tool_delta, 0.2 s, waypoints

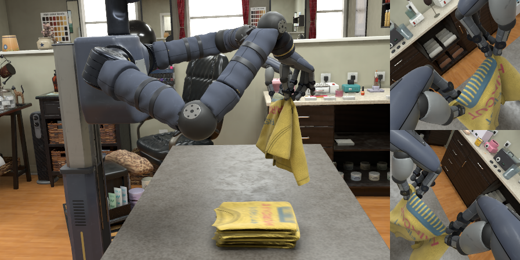R 264 182 1174, -6 99 13, 86 -1 51, 0, tips 16 35 125, 22 49 125, 6 49 126, -12 47 121, -27 88 110. L 250 208 1288, -4 99 -15, -95 1 32, 3, tips 15 -34 126, 25 -51 126, 4 -53 127, -13 -48 122, -27 -49 109. Base. Camera 543, -1 23 97, 100 4 0

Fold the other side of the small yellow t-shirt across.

R498498500500500500501t502530487i497484493m499491495r500501500l500501500 L502499500500500500497t503469487i494516492m500510495r500500500l500500500 B500500499
